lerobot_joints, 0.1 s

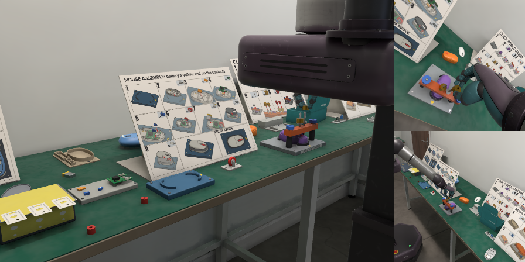R joints 89 73 39 79 -1 24 -78, 404 -462 949, 1 -1 -100, 100 0 1, 14, tips 14 32 124, 23 59 125, 6 61 126, -10 43 56, -22 42 51. Torso joints 870. Base. Camera -277 608 1187, 73 -63 -27, -65 -76 1
{"j1.pos": 88.6, "j2.pos": 72.7, "j3.pos": 38.9, "j4.pos": 78.6, "j5.pos": -0.8, "j6.pos": 23.7, "j7.pos": -77.6, "grip.pos": 14, "thumb_x.pos": 14.4, "thumb_y.pos": 31.8, "thumb_z.pos": 124.1, "index_x.pos": 23.3, "index_y.pos": 59.5, "index_z.pos": 125.1, "middle_x.pos": 6.1, "middle_y.pos": 61.4, "middle_z.pos": 125.6, "ring_x.pos": -9.9, "ring_y.pos": 42.9, "ring_z.pos": 56.1, "little_x.pos": -22.0, "little_y.pos": 42.0, "little_z.pos": 50.7, "t1.pos": 870.4, "forward.pos": 0.0, "left.pos": 0.0, "turn_left.pos": 0.0}

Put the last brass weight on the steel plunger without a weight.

{"j1.pos": 88.5, "j2.pos": 73.2, "j3.pos": 38.9, "j4.pos": 78.7, "j5.pos": -0.9, "j6.pos": 23.1, "j7.pos": -77.8, "grip.pos": 0, "thumb_x.pos": 14.0, "thumb_y.pos": 42.0, "thumb_z.pos": 121.2, "index_x.pos": 23.1, "index_y.pos": 56.5, "index_z.pos": 124.2, "middle_x.pos": 5.9, "middle_y.pos": 54.3, "middle_z.pos": 122.6, "ring_x.pos": -10.1, "ring_y.pos": 42.3, "ring_z.pos": 55.9, "little_x.pos": -21.6, "little_y.pos": 42.1, "little_z.pos": 50.6, "t1.pos": 870.5, "forward.pos": 0.0, "left.pos": -0.2, "turn_left.pos": 0.0}
